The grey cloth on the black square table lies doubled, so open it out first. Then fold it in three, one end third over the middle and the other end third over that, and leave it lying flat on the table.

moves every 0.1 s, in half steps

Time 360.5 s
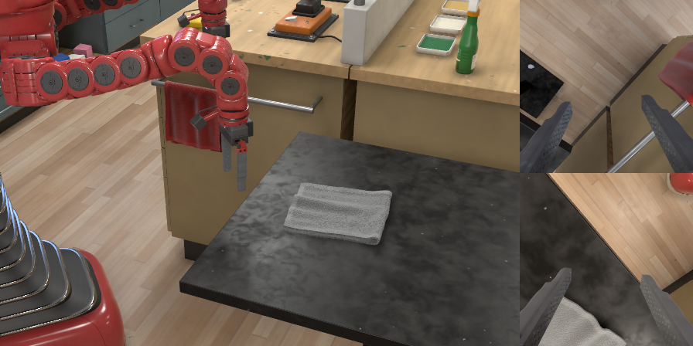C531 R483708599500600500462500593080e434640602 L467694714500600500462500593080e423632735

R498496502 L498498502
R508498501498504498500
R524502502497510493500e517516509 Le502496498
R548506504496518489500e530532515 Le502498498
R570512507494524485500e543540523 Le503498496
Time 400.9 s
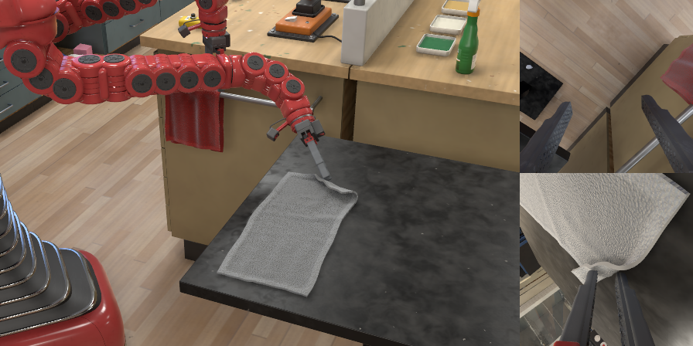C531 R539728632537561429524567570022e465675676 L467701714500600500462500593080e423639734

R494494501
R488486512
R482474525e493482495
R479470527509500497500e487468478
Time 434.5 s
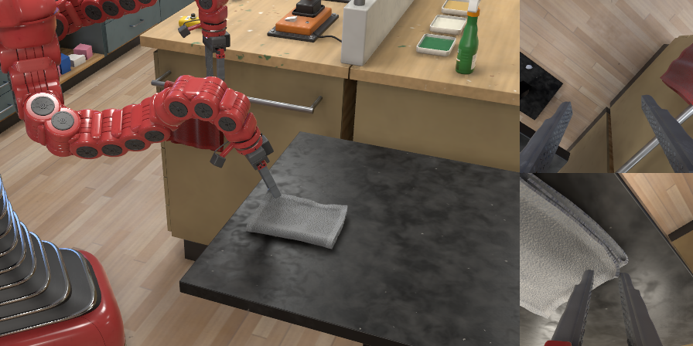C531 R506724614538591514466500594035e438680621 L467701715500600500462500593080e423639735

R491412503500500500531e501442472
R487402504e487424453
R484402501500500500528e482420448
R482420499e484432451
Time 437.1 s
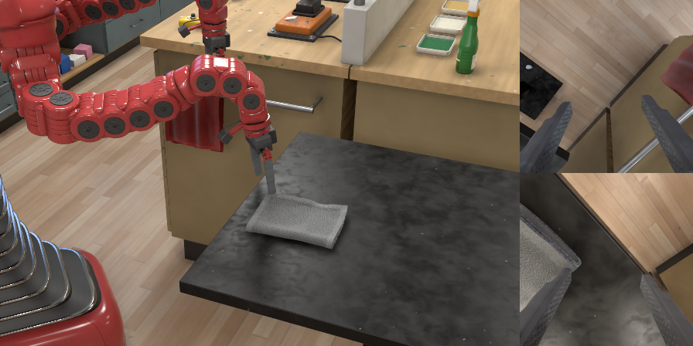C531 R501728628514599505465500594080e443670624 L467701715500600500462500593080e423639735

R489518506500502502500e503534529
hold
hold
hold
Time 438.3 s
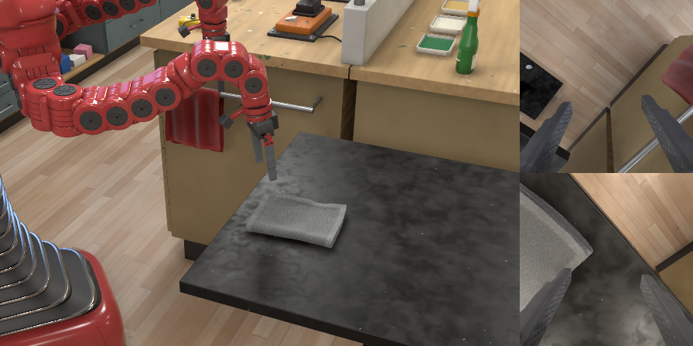C531 R502715624513599504466501594080e445659619 L467701714500600500462500593080e423639735

R516410462e517400468
R515428472e515426482
R511450482e513452492
R506472491
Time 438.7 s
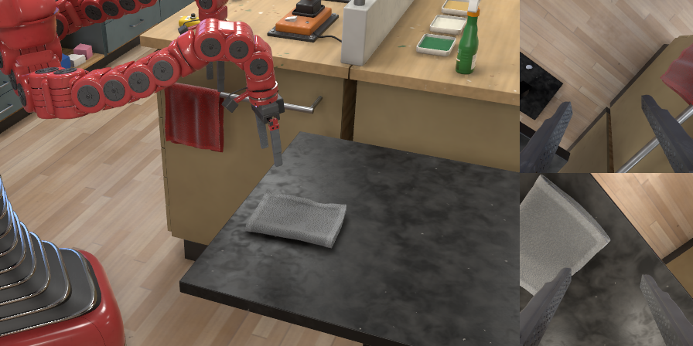C531 R504704619513599504466500594080e448645614 L467701714500600500462500593080e423639735

hold
hold
hold
hold
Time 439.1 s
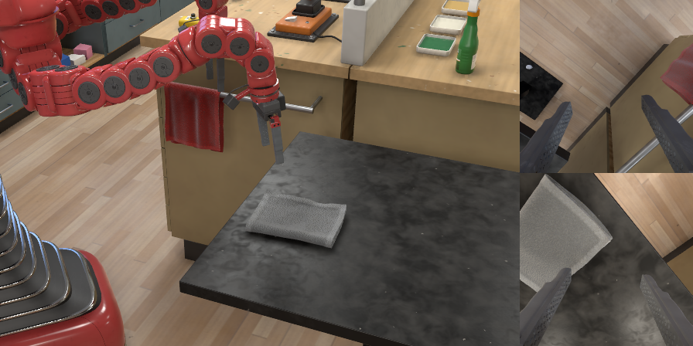C531 R505702618513599505466500594080e448644614 L467701714500600500462500593080e423639735

hold
hold
hold
hold
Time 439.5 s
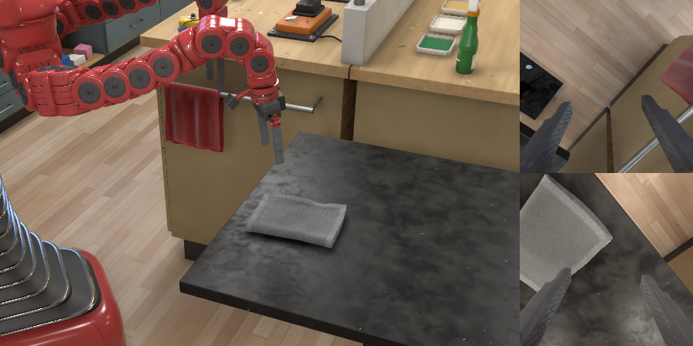C531 R505702618513599505466500594080e448644614 L467701714500600500462500593080e423639735

hold
hold
hold
hold
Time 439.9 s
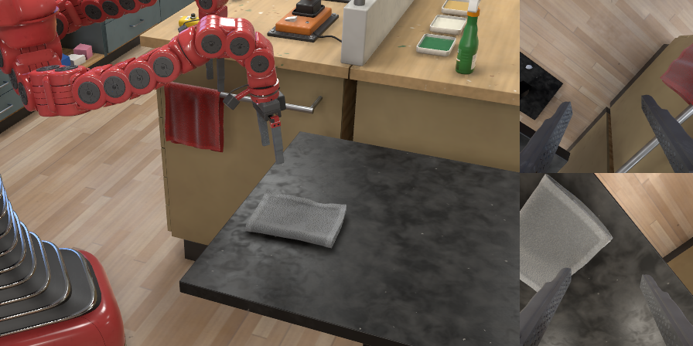C531 R505702618513599505466500594080e448644614 L467701714500600500462500593080e423639735

done
